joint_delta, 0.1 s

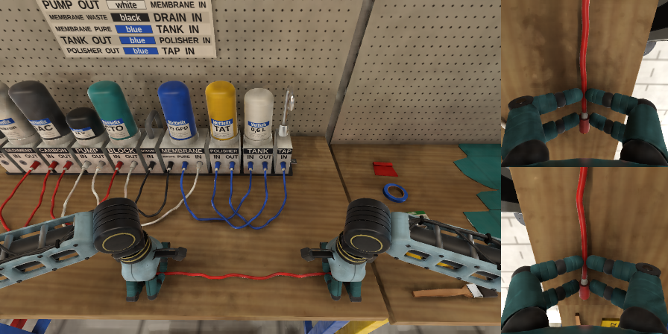R joints 48 61 -72 131 62 -89 68, 334 -190 13, 0 0 -100, 100 -1 0, 2, tips 19 -9 109, 19 10 109, -19 13 109, -19 -14 109. L joints 50 66 -73 132 65 -85 64, 335 216 14, 0 0 -100, -100 0 0, 2, tips 19 8 109, 19 -10 109, -19 -13 108, -19 13 108. Torso joints 706. Base. Head 0 45. Camera 134 0 569, 71 0 -71, 0 -100 0

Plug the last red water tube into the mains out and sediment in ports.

R522496514507530479468498t500502498i500495498m500497498r500504498 L523492516505531475469498t500497498i500505497m500504498r500496498 B500500500 E500499
